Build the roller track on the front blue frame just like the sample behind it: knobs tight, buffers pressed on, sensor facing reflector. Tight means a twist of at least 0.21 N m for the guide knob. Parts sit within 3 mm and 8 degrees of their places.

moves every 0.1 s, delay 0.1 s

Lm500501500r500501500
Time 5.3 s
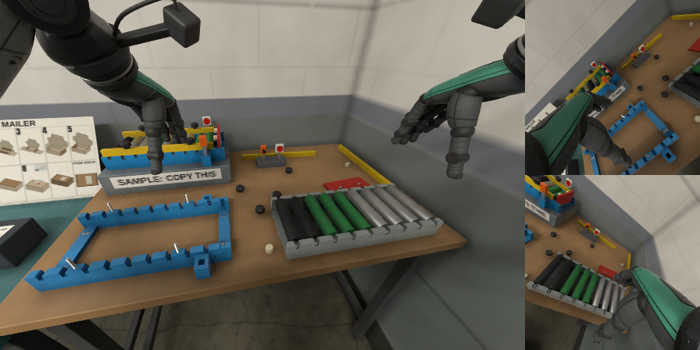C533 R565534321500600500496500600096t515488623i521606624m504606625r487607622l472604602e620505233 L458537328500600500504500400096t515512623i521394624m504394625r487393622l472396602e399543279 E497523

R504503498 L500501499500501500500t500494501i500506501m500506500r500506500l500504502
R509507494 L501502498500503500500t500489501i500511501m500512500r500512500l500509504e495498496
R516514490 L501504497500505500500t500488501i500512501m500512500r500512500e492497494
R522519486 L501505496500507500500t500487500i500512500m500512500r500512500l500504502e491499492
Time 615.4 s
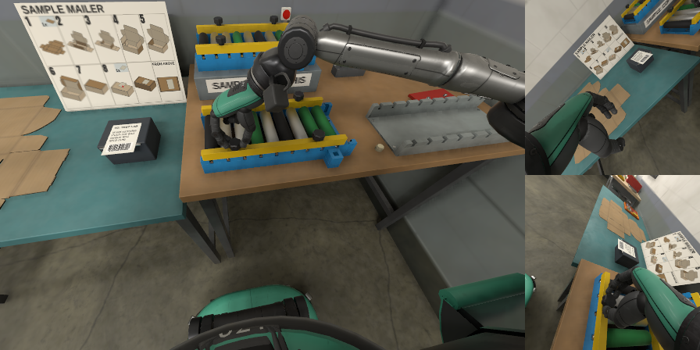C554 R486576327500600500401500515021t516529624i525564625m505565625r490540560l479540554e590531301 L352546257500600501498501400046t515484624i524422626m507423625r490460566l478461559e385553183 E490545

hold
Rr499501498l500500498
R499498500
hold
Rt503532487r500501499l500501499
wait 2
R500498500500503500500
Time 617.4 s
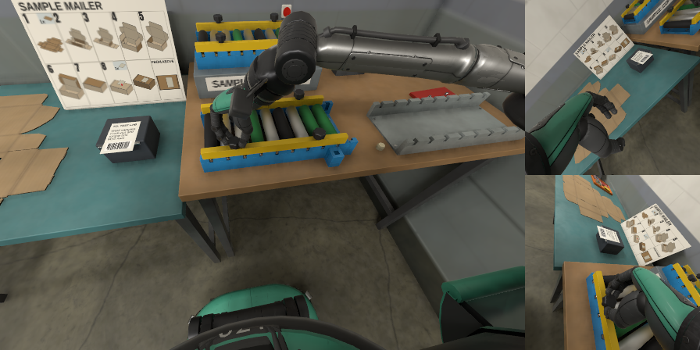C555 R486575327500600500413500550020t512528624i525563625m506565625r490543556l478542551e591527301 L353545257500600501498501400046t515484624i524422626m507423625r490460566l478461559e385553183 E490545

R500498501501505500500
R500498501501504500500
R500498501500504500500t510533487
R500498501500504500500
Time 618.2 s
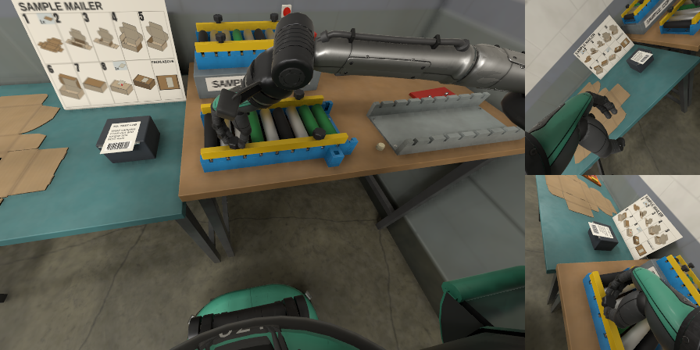C555 R486575327499600500420500559021t513528624i524563625m507565625r490543556l478542551e590526301 L353545257500600501498501400046t515484624i524422626m507423625r490460566l478461559e385553183 E490545

R500498501500504499500
R500498501500504500500
R500498501501504500500
R500498501501504500500t512533486
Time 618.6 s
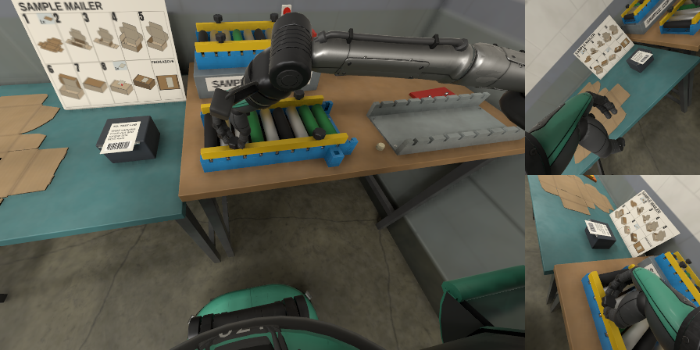C555 R486575327500600500423500563021t513528624i524563625m507565625r490543556l478542551e590526301 L353545257500600501498501400046t515484624i524422626m507423625r490460566l478461559e385553183 E490545

R500498501500504500500
R500498501500504500500
R500498501500504500500
R500498500500504500500
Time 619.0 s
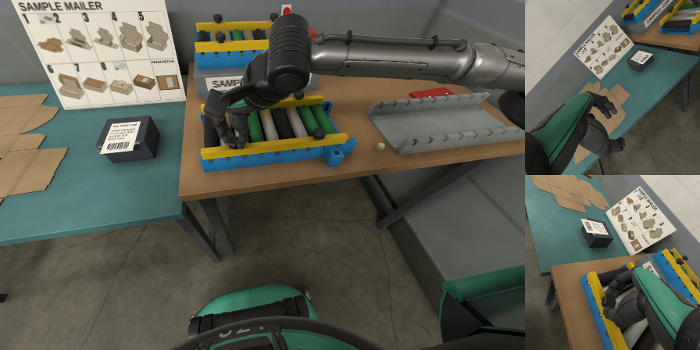C555 R486575327500600500426500567021t514528624i524563625m507565625r490543556l478542551e589526302 L353545257500600501498501400046t515484624i524422626m507423625r490460566l478461559e385553183 E490545

R500498500500504500500
R500500500500499500500
hold
hold
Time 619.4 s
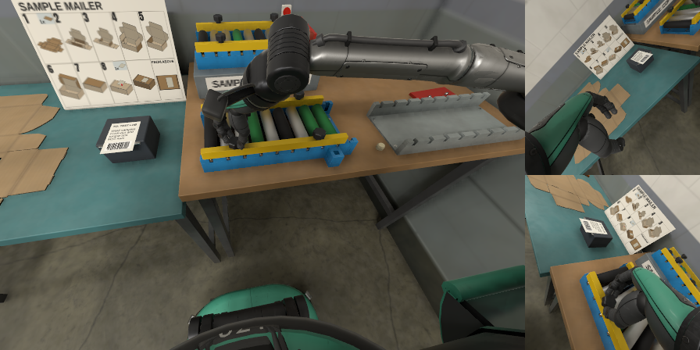C555 R486575327500600500426500567021t514528624i524563625m507565625r490543556l478542551e589526302 L353545257500600501498501400046t515484624i524422626m507423625r490460566l478461559e385553183 E490545

hold
Rt512533486i497484494
R500499500500502500500
R500499500500504500500
R500499500500506500500
R500499500500507500500
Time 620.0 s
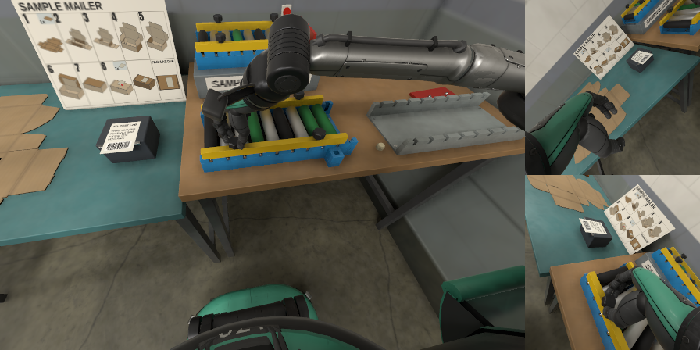C555 R486575327500600500427500569021t514528624i524563625m507565625r490543556l478542551e589526302 L353545257500600501498501400046t515484624i524422626m507423625r490460566l478461559e385553183 E490545

R500499500500505500500
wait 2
Rt510526491i498488496m499488495
Rt504509498i499496499m499496499
Rt500499500i500501500m500501500
Rt500499500i500501500m500501500
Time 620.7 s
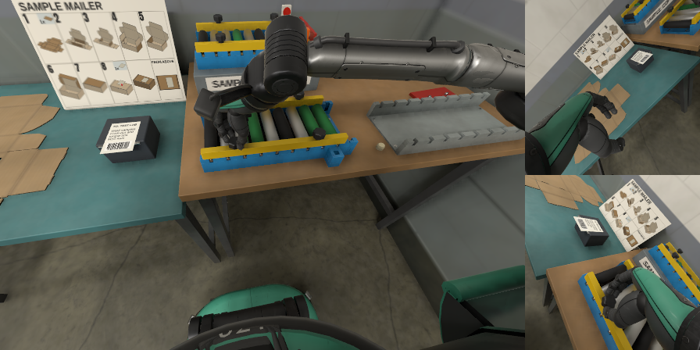C555 R486575327499600500431500573022t514527624i524563625m507565625r490543556l478542551e588526302 L353545257500600501498501400046t515484624i524422626m507423625r490460566l478461559e385553183 E490545

R500500500t501499500i500502500m500502500
Rt501498500i500502500m500502500
Rt501495500i499506500m500505500r500499501l500499501
Rt501492500i499508500m500507500r500499502l500500503
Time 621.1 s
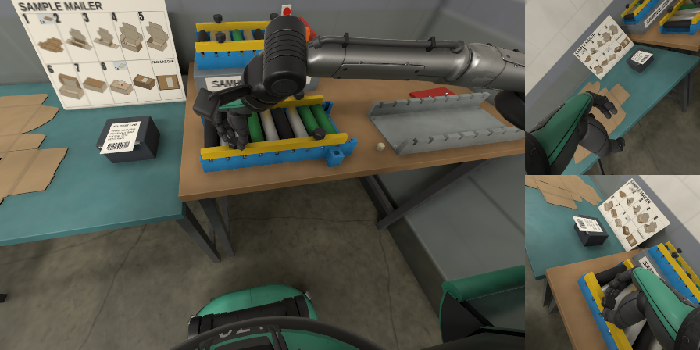C555 R486575327499600500432500573028t514524625i524566626m507568626r490543556l478542551e588526302 L353545257500600501498501400046t515484624i524422626m507423625r490460566l478461559e385553183 E490545

Rt501495500r500498506l500499504
Rr500499504l501498506
hold
Rt500501500r500498503l500500502
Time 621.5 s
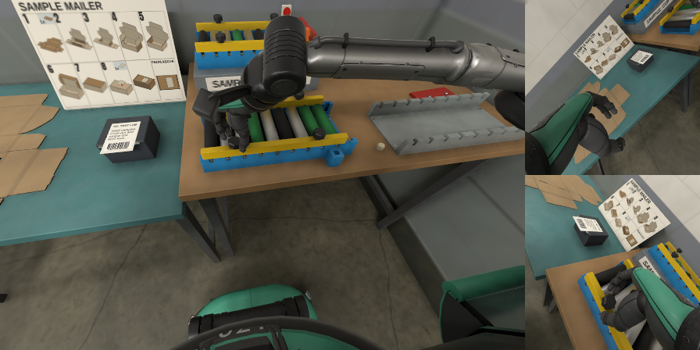C555 R486575327500600500432500573041t515519625i523574626m507575626r490541561l478540556e588526302 L353545257500600501498501400046t515484624i524422626m507423625r490460566l478461559e385553183 E490545

Rr500498503l500500502
Rr500499503
R500498499r500500502
R500490499
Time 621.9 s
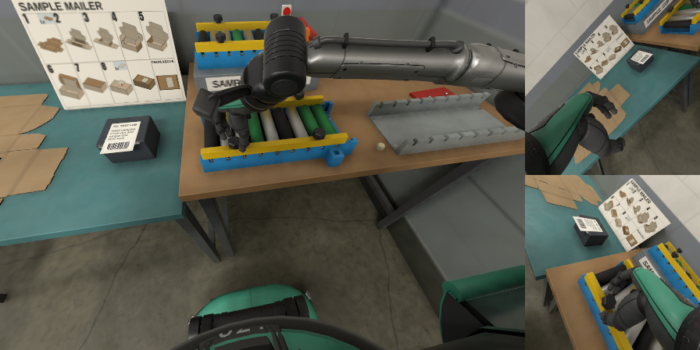C555 R486575327500600500432500573040t515519625i523574626m507575626r490539564l478540559e588526302 L353545257500600501498501400046t515484624i524422626m507423625r490460566l478461559e385553183 E490545

R500482499r500501501l501499501
R506478501500501500500r500501501
R515479503500502500500
R530486506500504500500
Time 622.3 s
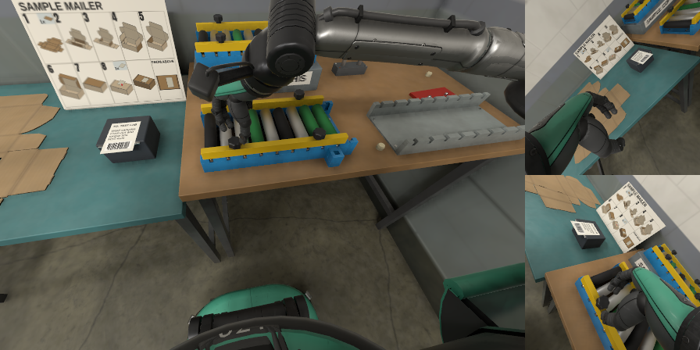C555 R487567327499600500433500574040t515519625i523574626m507575626r490540566l479539560e589524302 L353545257500600501498501400046t515484624i524422626m507423625r490460566l478461559e385553183 E490545

R542494508500505499500e533499478
R548499509500505500500e536501472
R549500509500506500500
R549502509499506499500
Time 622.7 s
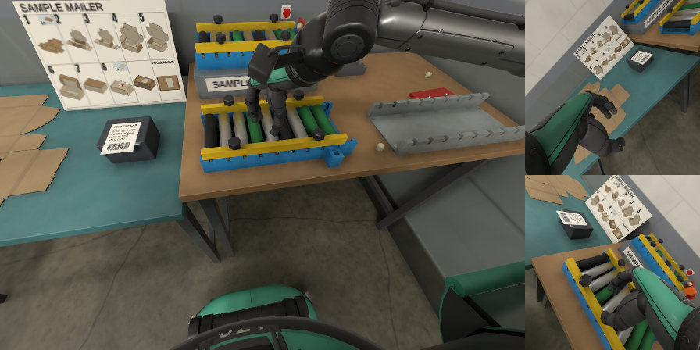C554 R505565331499600500438499579040t515519625i523574626m507575626r490540566l479539560e602524293 L353546257500600501498501400046t515484624i524422626m507423625r490460566l478461559e385553183 E490545

R549502509499505499500
R549501510500505500500
R548501509500506500500
R548501509500506499500
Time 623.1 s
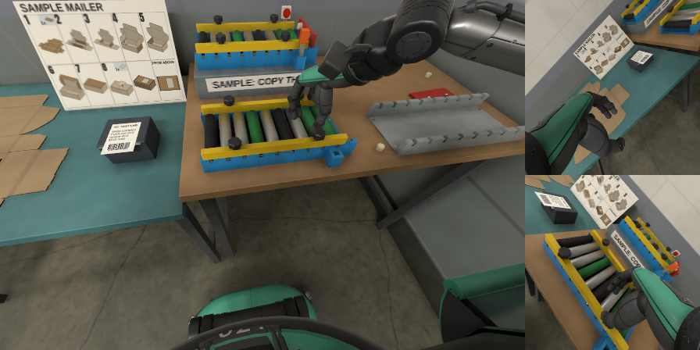C555 R527566335499600500445499584040t515519625i523574626m507575626r490540566l479539560e615527278 L353546257500600501498501400046t515484624i524422626m507423625r490460566l478461559e385553183 E490545

R548502510500505499500
R547501511500505500500
R546501511500506500500
R546501510500506500500
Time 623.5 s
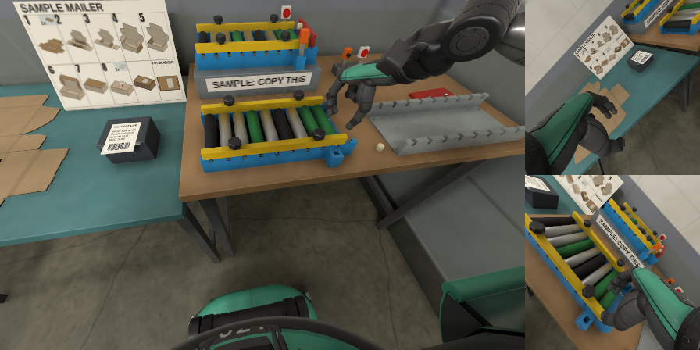C554 R548566339499600500452499588040t515519625i523574626m507575626r490540566l479539560e622529264 L353546257500600501498501400046t515484624i524422626m507423625r490460566l478461559e385553183 E490545

R546500509500506500500
R546504508500506499500
R544512506499505499500e504505481
R541520505499505500500e504506481
